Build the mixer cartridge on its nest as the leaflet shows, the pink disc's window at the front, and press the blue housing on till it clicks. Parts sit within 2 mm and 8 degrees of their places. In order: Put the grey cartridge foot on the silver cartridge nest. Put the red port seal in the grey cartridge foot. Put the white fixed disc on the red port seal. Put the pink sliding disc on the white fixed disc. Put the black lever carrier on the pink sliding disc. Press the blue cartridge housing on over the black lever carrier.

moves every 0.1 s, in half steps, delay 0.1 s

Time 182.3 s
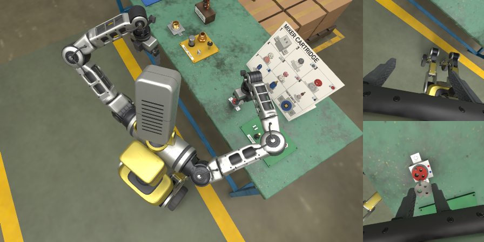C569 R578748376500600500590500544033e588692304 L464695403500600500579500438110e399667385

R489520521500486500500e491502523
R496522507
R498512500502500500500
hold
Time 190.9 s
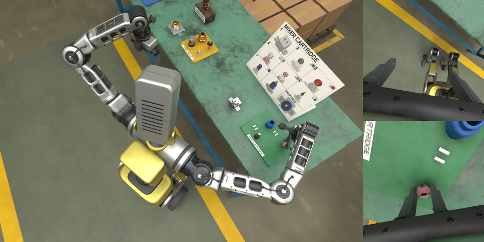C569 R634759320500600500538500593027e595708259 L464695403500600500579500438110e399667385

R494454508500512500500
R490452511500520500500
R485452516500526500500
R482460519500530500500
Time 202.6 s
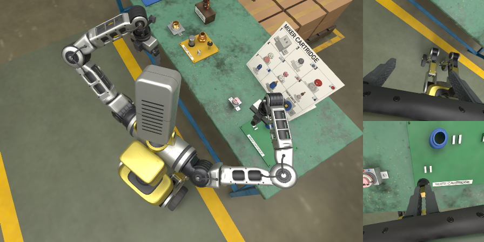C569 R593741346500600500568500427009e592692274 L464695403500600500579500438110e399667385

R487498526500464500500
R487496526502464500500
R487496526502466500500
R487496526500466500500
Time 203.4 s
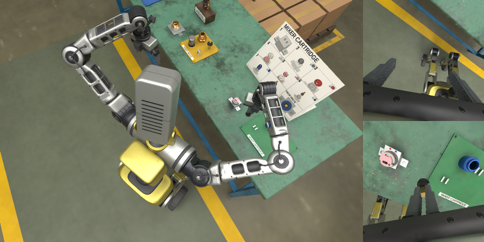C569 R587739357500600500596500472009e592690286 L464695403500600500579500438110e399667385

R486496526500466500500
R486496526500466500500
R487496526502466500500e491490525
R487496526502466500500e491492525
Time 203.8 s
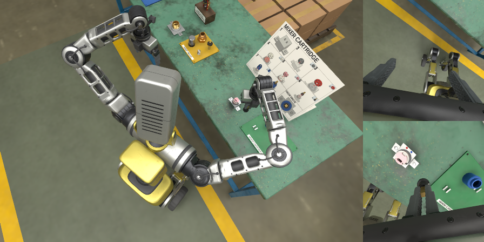C569 R584739363500600500600500499009e590689291 L464695403500600500579500438110e399667385

R486494526500466500500
R486496526500466500500
R488498527500466500500
R485504534500466500500
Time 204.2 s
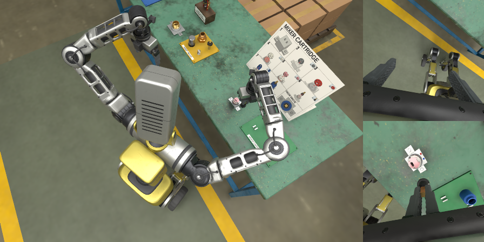C569 R581738369500600500597500525009e589690298 L464695403500600500579500438110e399667385

R480510539500468500500
R479512542500470500500
R480512539502472500500
R489516523502482500500
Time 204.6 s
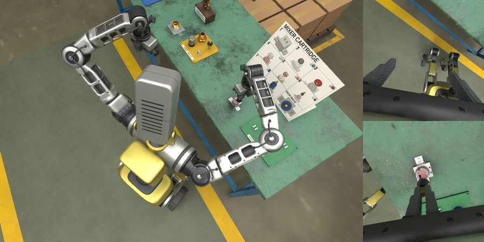C569 R576740378500600500588500548009e586691307 L464695403500600500579500438110e399667385

R497518507
R500512500
R500504500500500500500
hold
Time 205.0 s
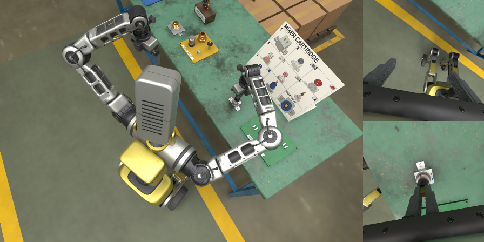C569 R576743379500600500587500550009e586692307 L464695403500600500579500438110e399667385

hold
R500502500
hold
R500502500
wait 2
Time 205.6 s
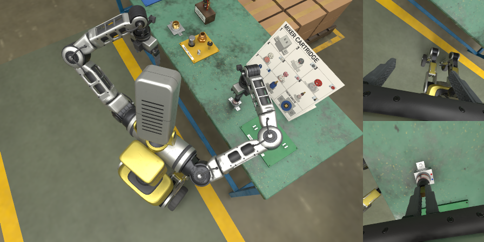C569 R576743379500600500587500550009e586692307 L464695403500600500579500438110e399667385

hold
R498500499
hold
R500500500
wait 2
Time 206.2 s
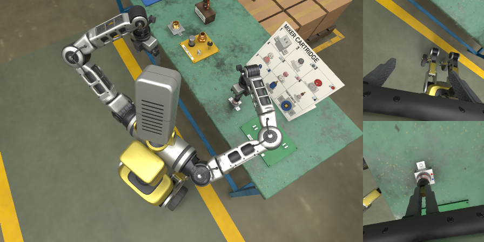C569 R576743379500600500587500550009e586692307 L464695403500600500579500438110e399667385

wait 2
R500502498
R500504498
R500504500
hold
R500502500
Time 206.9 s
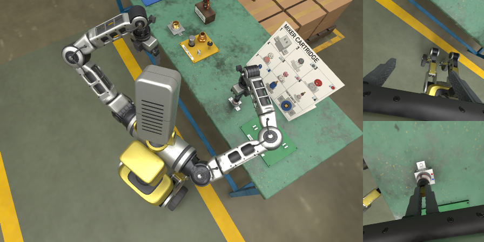C569 R576744379500600500587500550009e587693307 L464695403500600500579500438110e399667385

R500504500
hold
R500502502
R500502502
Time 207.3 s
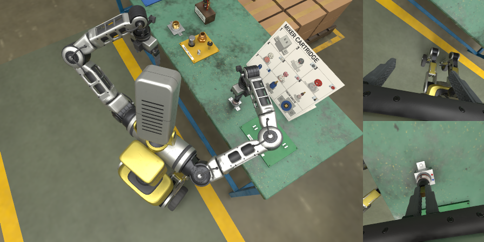C569 R576745379500600500587500550009e587693307 L464695403500600500579500438110e399667385

hold
R500502500
hold
hold
hold
R500502502
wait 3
R500502500500500500521
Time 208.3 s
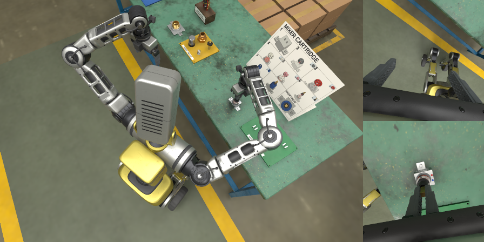C569 R576745379500600500587500550009e587693308 L464695403500600500579500438110e399667385

hold
R500500500
hold
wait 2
R500490500
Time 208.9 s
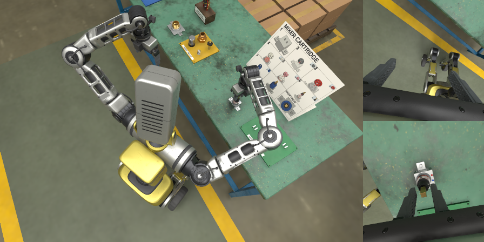C569 R576745379500600500587500550030e587693308 L464695403500600500579500438110e399667385

R500480500500500500503
R500468500
R502460500500500500504
R512466491
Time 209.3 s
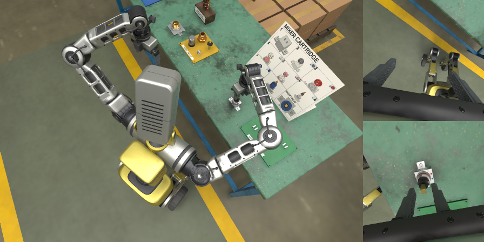C569 R576739379500600500587500550035e585691308 L464695403500600500579500438110e399667385

R522476480
R531486474
R533494476
R535502475e511500475
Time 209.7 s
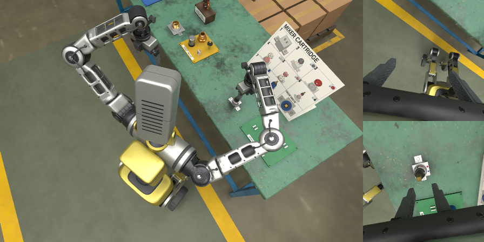C569 R581735375500600500587500550035e587690303 L464695403500600500579500438110e399667385

R535508473500500500503e510500473
R535508473
R537508475
R537508475
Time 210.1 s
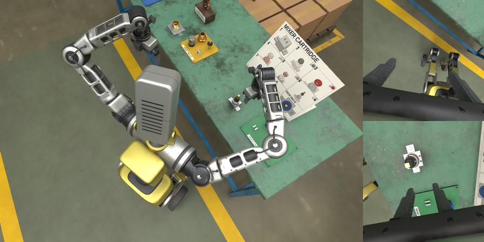C569 R589736369500600501587500550038e590691297 L464695403500600500579500438110e399667385

R535510475
R533510476
R535510475
R535508473
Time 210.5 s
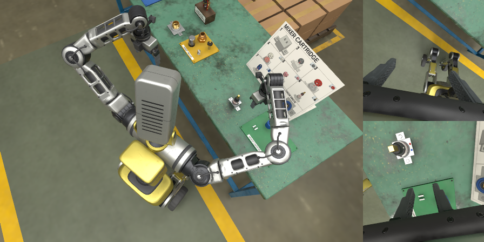C569 R597738363500600501587500550038e592694291 L464695403500600500579500438110e399667385

R534508471
R535508473
R535508473498500500503
R535508473
